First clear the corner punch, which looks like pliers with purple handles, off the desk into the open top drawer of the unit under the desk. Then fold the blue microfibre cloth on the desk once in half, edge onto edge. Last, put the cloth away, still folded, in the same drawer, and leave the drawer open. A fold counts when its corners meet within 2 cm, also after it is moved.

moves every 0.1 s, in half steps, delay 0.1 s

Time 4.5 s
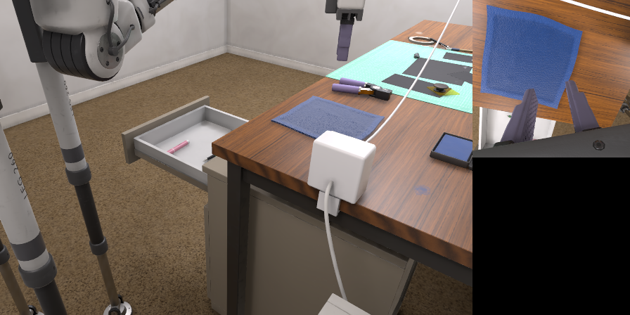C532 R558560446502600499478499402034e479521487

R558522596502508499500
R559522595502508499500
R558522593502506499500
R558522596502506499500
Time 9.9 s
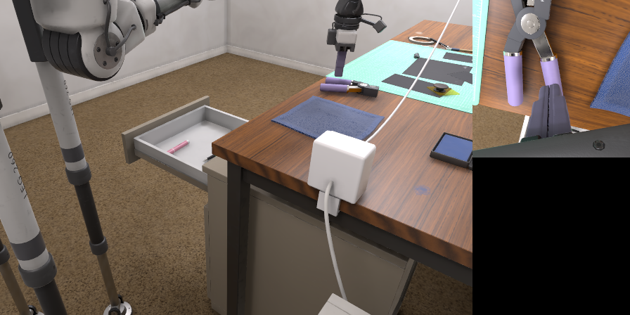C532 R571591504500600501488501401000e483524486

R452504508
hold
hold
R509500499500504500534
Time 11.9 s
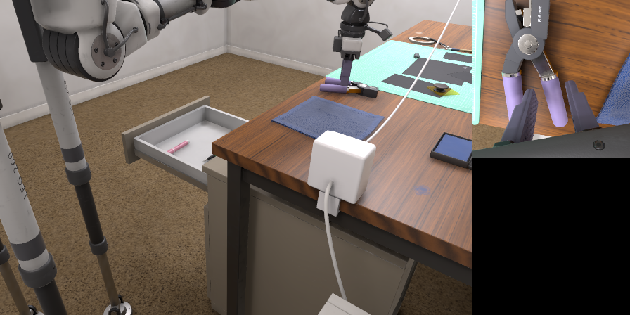C532 R578596502500600500480500402034e491530482

R500538500
R500528500
R500516500
hold
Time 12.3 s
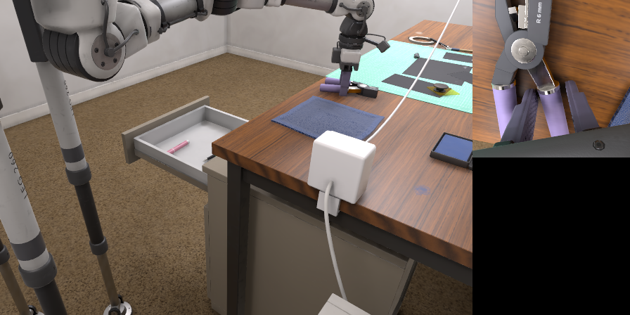C532 R579603502500600500482500402034e491534482

hold
R500508500500500500466
hold
hold
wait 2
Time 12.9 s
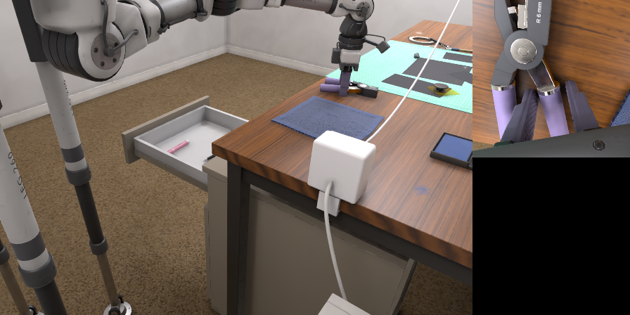C532 R579603502500600500482500402030e491534482

hold
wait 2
R501498502
R501486502
R501466502
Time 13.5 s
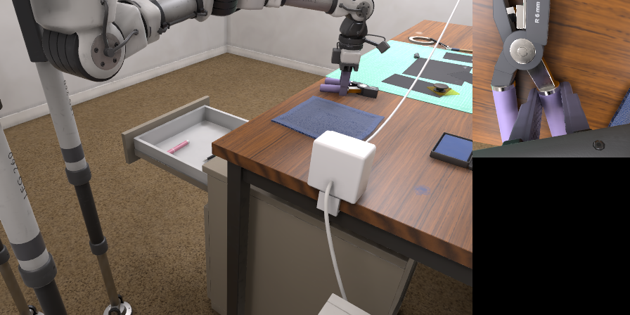C532 R579603502500600500482499402023e491534482

R500448500e498468494
R500450500
R500462500
R500480500
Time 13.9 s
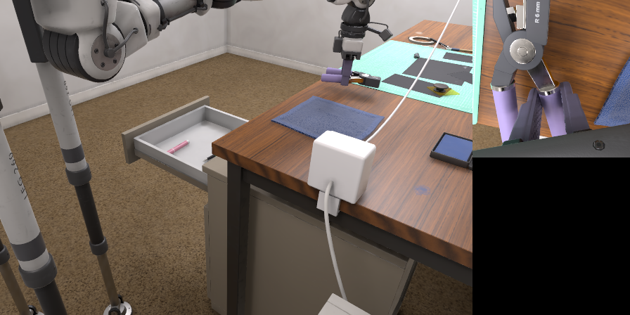C532 R579595502500600500482500402023e491530481

R500490500502500499500
hold
hold
R498486501
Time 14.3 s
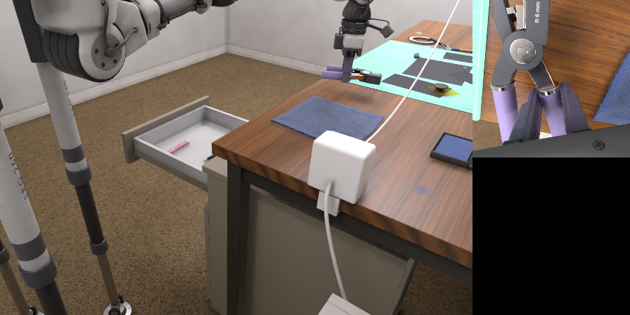C532 R579593502500600500482500402023e491528481

R491476501500498500500
R463476506500488500500
R429488512502476499500
R403496517501468497500e400454548
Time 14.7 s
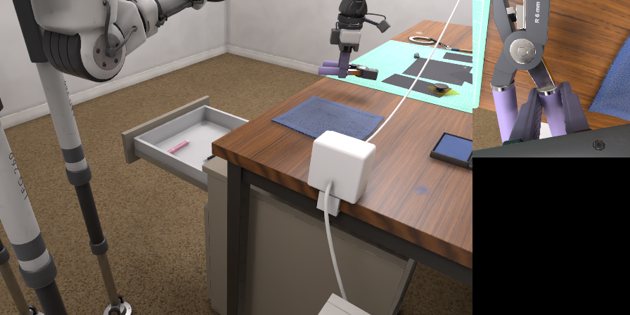C532 R574590503499600500488500401023e488526483

R393500517499464498500e394458543
R387500516498464501500e390480541
R387502516498464501500e387502540
R389508517500462500500e385510534
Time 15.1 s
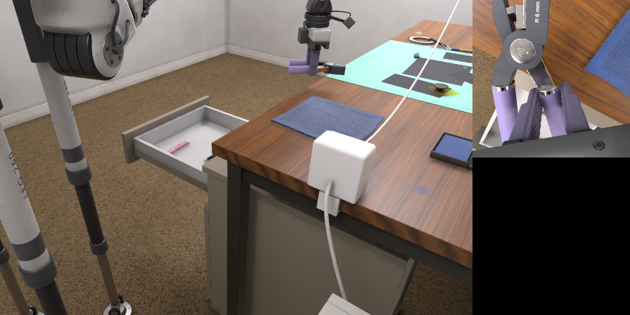C532 R552590506500600500512500401023e466519492

R389514517500462500500e392500522
R390524516500462500500e397492512
R395532516500462500500e401510511
R399546515500460500500e406528511
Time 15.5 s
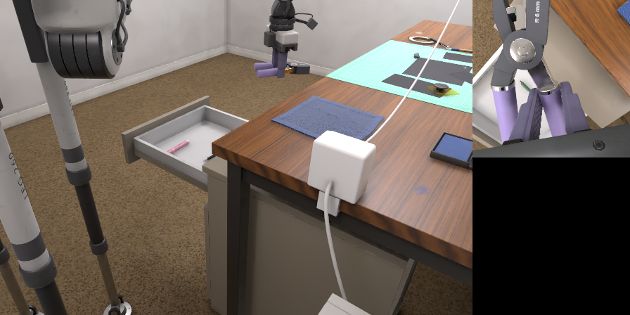C532 R529594510500600500539500408023e444519497

R405554516500460500500e414528505
R409562515500462500500e424520498
R412568513500464500500e432516495
R416572511500464500500e435518493
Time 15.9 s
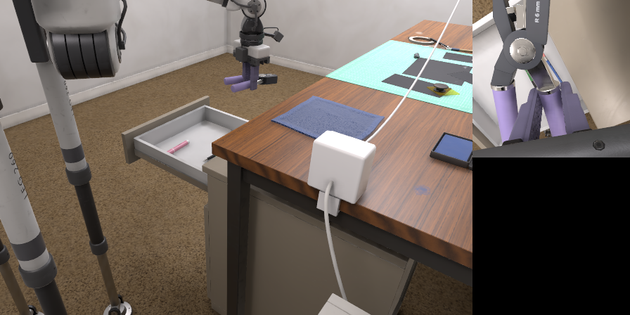C532 R510606513500600500563500422023e425524499

R417572513500464500500e439522493
R417572513500464500500e443524490
R417574513500464500500e444526489
R417574513501464502500e446528488
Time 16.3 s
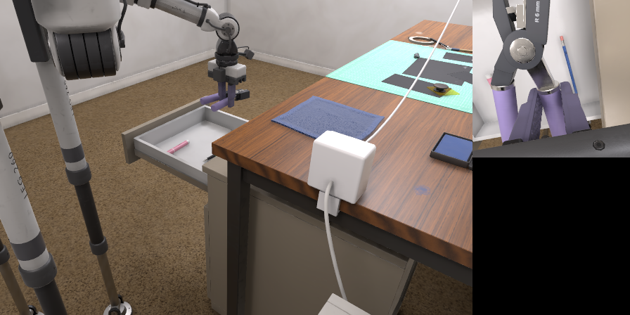C532 R493622516500600499581499441023e412529497

R417572510501464502500e447526485
R423576501502470499500e451528485
R430582489502476499500e457534486
R444580475501486502500e473536492
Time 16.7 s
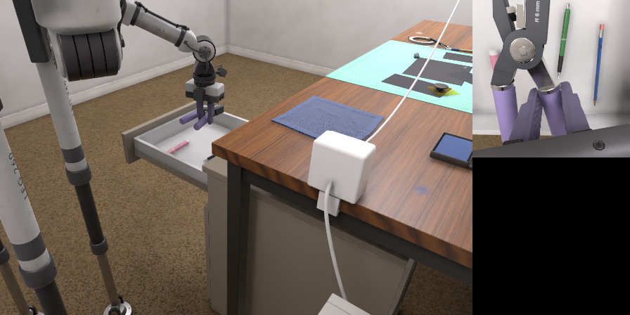C532 R477638517501600500592499462023e401535494

R459572468e478534493
R475552471e488524496
R485532481e491516497
R493512493e500506500
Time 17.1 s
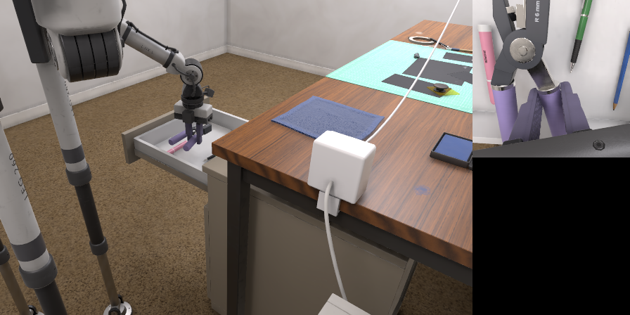C532 R469652511500600500594500466023e396543493

Re500502500
hold
hold
R496508501
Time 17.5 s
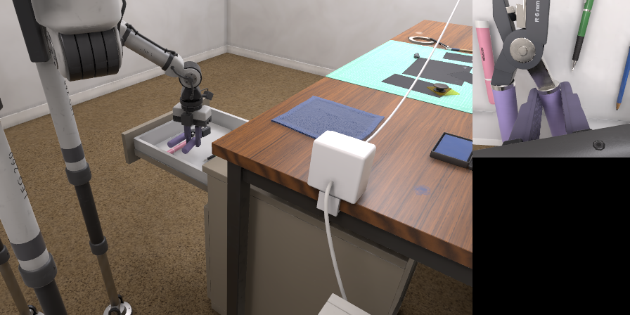C532 R468653511500600500594500466023e396543493

R491524501
R487544502
R485556503
R489552502e507530503
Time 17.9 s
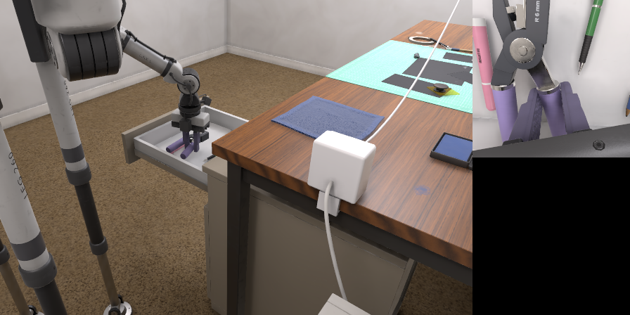C532 R467660511500600500594500466023e396547493

R496540501e507522503
R500528500e509520503
R499522498e506518501
R500512500e503508501
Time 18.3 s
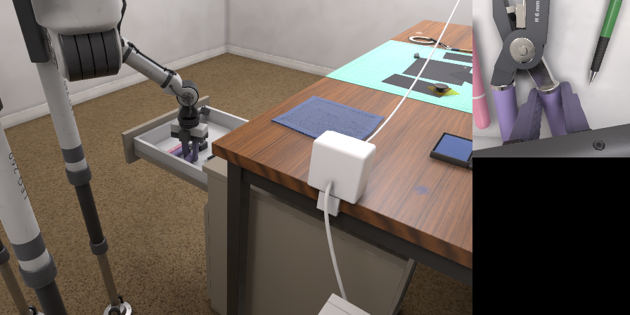C532 R466668511500600500594500466023e397553493

Re503506501
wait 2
R498504501
R498504501500500500511
hold
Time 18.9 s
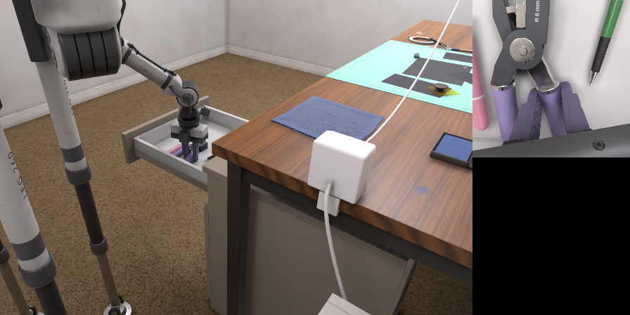C532 R466668511500600500594500465023e397554493

hold
R498504501
hold
hold
R497494499
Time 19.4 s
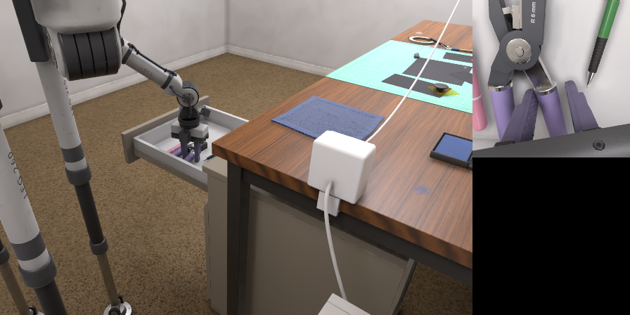C532 R466668511500600500594500465034e397554493

R497478499
R502444503500498500500e492456498
R506416508500496500496
R515400519500488500500
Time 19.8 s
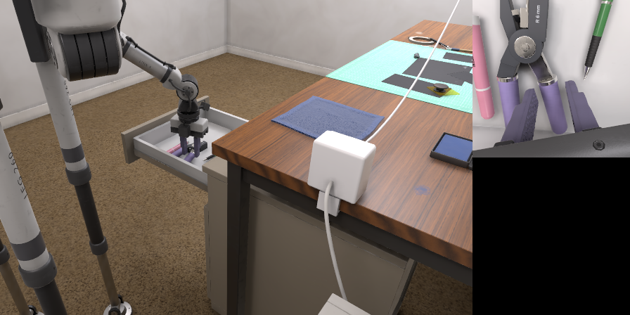C532 R466661511500600500594500466034e396550493

R526398528500482500500
R543400529500474500500e521446505
R560404517500472500500e537448511
R574414496500472500500e546458515
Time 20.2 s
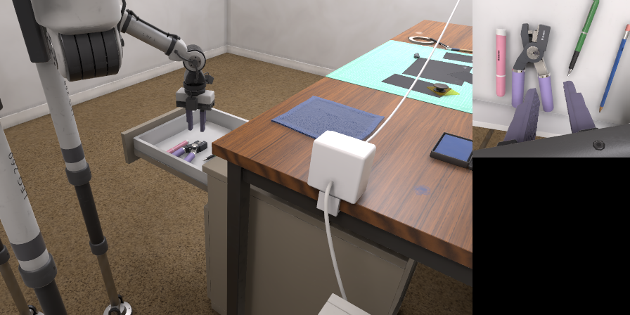C532 R472640516500600500598500480030e397538492

R582424478500472500500e552466516
R587430468499472498500e556468515
R589430467499472498500e559464513
R587430465500472500500e563464511
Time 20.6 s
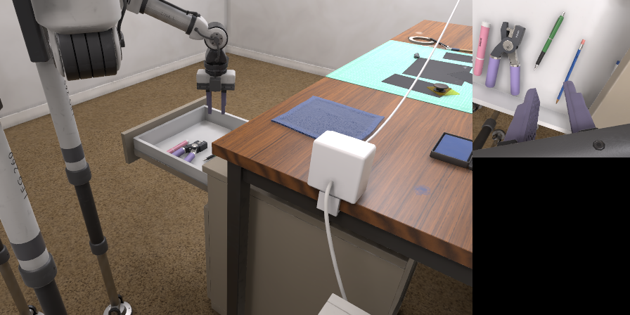C532 R489624512500600500600500500030e407530495

R587430465500472500500e566466509
R587430465500472500500e569466506
R587430465499472498500e570468503
R590430466499474498500e567486506
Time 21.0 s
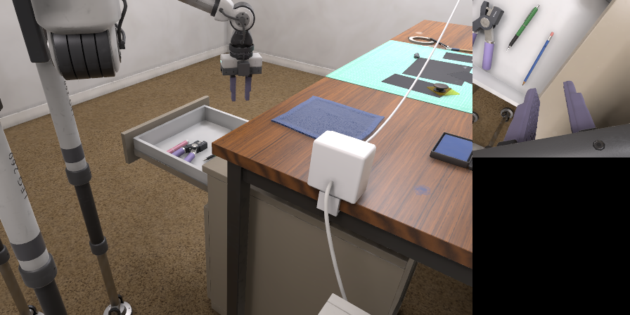C532 R507609505500600500598500520030e420522497

R590434466500474500500e568504507
R594440463500472500500e577500503
R597448461500470500500e589486496
R601458461500470500500e597484490
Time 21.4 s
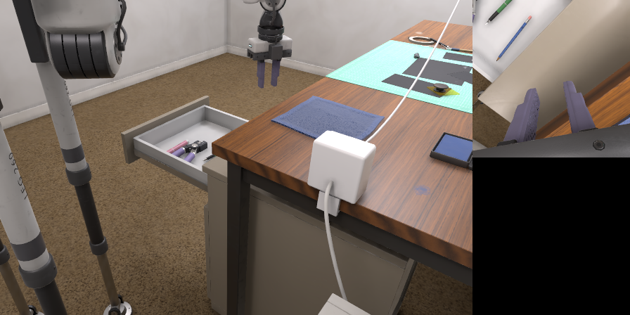C532 R526596497500600500592500539030e435520498

R606468460500472500500e598508492
R606480457500472500500e600526491
R608490456499472498500e601522482
R609496458499472498500
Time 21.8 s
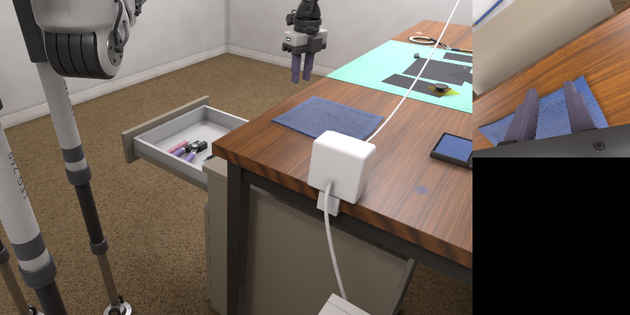C532 R548590488499600500582501557030e456521496

R607498459502474499500
R601502461502474499500
R591502463502478499500
R567500474500484500500e566506462
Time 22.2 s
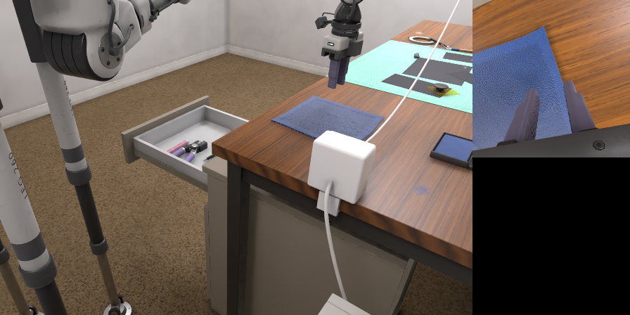C532 R569590480500600500569501572030e477524489

R542500484502490499500
R518500495501494497500
R506500498
hold
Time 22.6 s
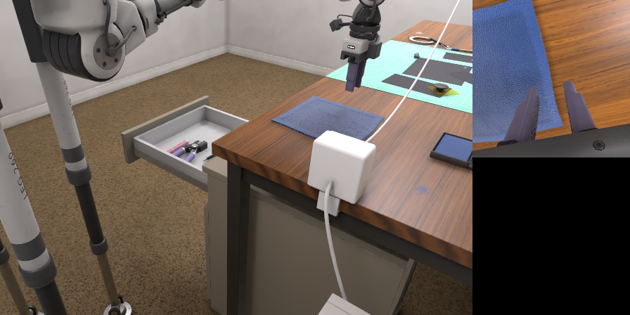C532 R577590477500600500564500577030e487525483

hold
R500510500
R499520498
R495536496
R495546496
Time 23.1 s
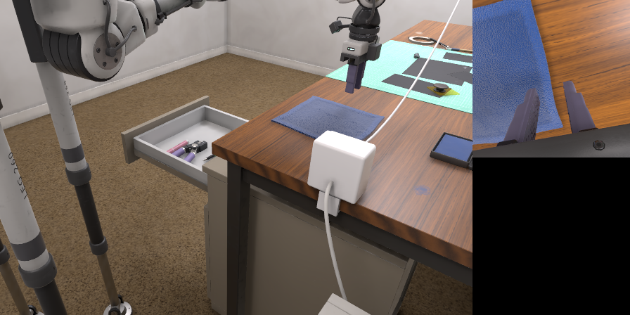C532 R577591476501600500564500577030e487526484

R496546498
R499540498
R499532498
R500524500e504506499
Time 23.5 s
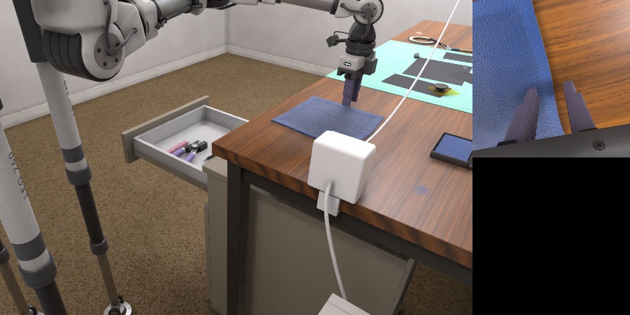C532 R576600476500600500564500577030e487531485

R500512500
hold
hold
R500508500501500502470
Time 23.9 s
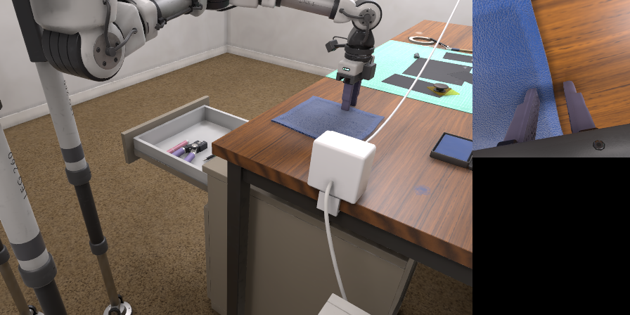C532 R576602476500600500564500577030e487531485

hold
hold
hold
hold
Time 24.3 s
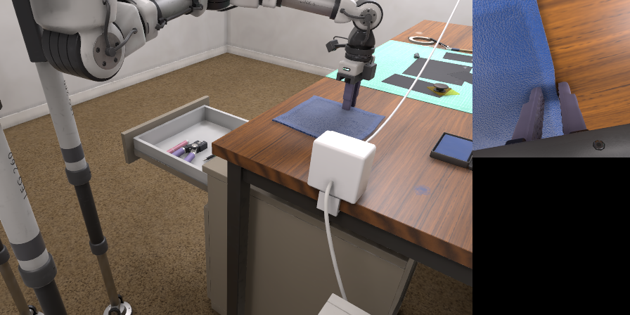C532 R576602476500600500564500576013e487531485

hold
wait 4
R496496498
R493484493
R482462481
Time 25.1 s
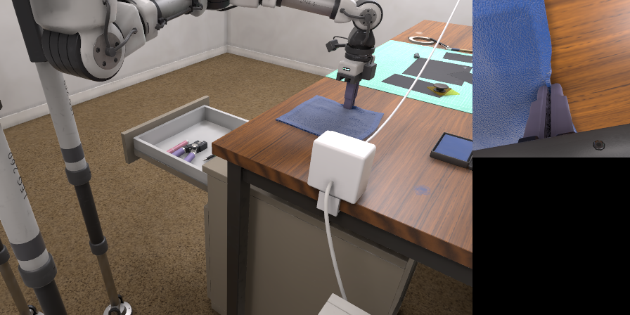C532 R576602475500600500564500577003e487531485

R472446466
R455454444e463456510
R443474430e462462511
R435492421e462470511
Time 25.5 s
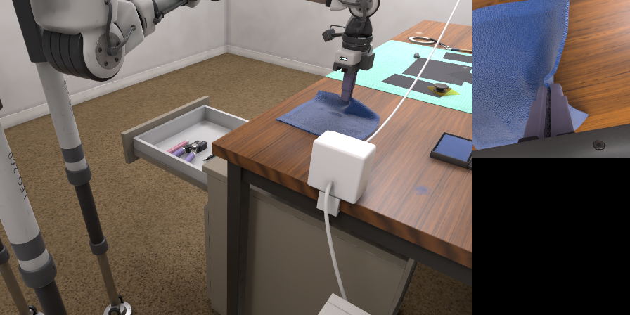C532 R570594469500600501564499577003e482525486

R435502421e466478511
R437510424498500501500e472482509
R444512427e482462495
R450518437e492418467
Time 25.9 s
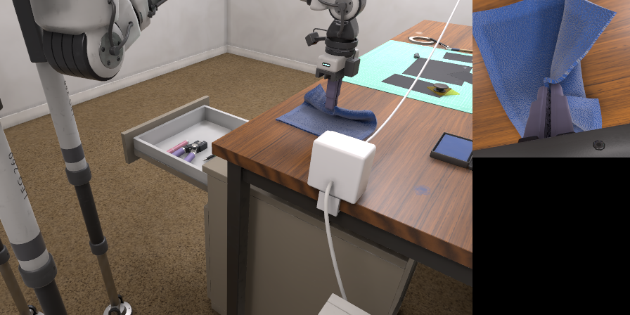C532 R557593453500600501564499577003e475519488

R459522450e502394446
R470520467e504414449
R480516477497502499500e503454469
hold
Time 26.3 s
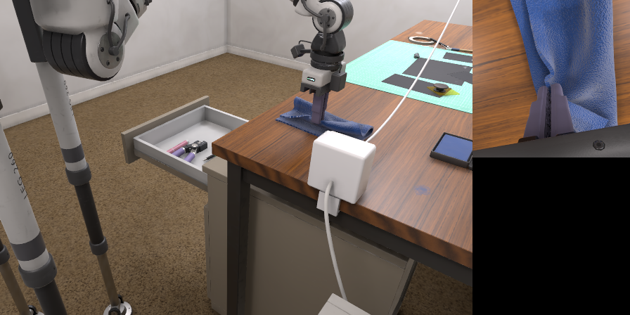C532 R548598442500600501564500577003e475502480

hold
R500500500
hold
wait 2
R503500505
